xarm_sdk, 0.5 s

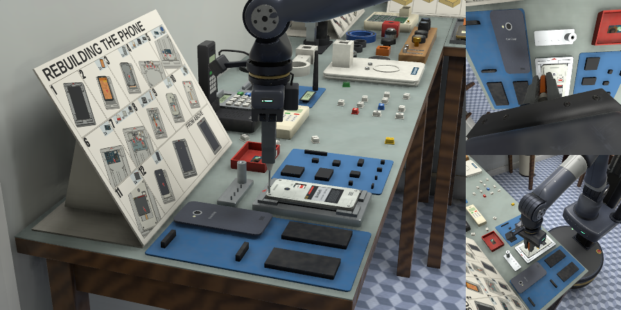R 560 59 95, 0 0 -100, 24 -97 0, 14. Base. Camera 254 1055 537, 32 -86 -39, -94 -34 -2
arm.set_servo_cartesian([560.4, 59.3, 94.6, -180.0, -0.1, 14.0])
arm.set_gripper_position(111)
base.move(0.0, 0.0, 0.0)

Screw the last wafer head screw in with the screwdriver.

arm.set_servo_cartesian([559.2, 60.4, 94.0, -179.8, 0.0, 77.4])
arm.set_gripper_position(2)
base.move(0.0, -0.2, 0.0)
